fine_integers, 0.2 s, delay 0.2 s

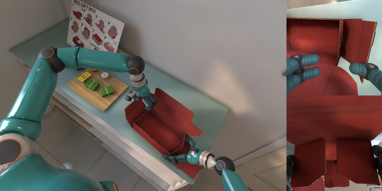R 489 -125 851, 7 77 -63, -100 10 0, 126, tips 0 -77 144, 12 71 146, -12 76 144. L 517 98 969, 3 -22 -97, 10 97 -22, 46, tips 0 32 129, 12 -31 131, -12 -31 131. Base. Camera 158 -110 1645, 49 29 -82, 59 -80 7
48877,-12493,85106,-15976,17586,7621,12610,0,-7677,14443,1151,7119,14592,-1152,7600,14409,51720,9844,96899,1515,30812,-3476,4590,0,3215,12950,1152,-3096,13086,-1152,-3074,13095,0,0,0

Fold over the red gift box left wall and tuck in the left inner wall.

48877,-12485,85057,-15983,17595,7631,11917,0,-7155,14643,1151,6237,14793,-1151,7905,14238,52477,15716,97630,1723,29293,-10130,4591,0,3161,12944,1151,-3133,13077,-1152,-3083,13086,20,-11,-2
